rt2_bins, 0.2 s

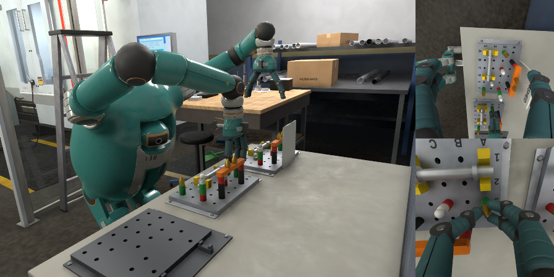R 472 0 59, 2 2 -100, 0 100 2, 5, tips 0 -11 145, 12 11 146, -12 10 147. L 417 333 226, 0 0 -100, 100 -1 0, 126, tips 0 75 145, 12 -74 147, -12 -74 147. Base. Camera 908 -757 390, -56 78 -27, 82 57 -4

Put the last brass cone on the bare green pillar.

0 128 128 128 128 128 128 255 128 123 130 128 131 129 128 131 129 128 128 128 128 128 128 0 128 128 128 128 128 128 128 128 128 128 128 128
